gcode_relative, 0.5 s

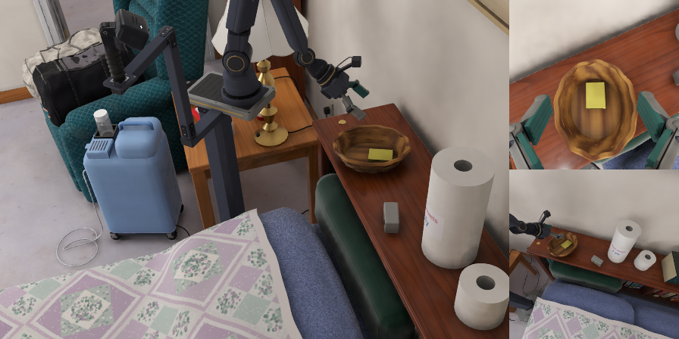R 509 34 190, 69 25 -68, 34 -94 0, 96. Camera 1071 -1263 1211, -45 60 -66, 84 53 -10

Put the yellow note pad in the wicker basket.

M2
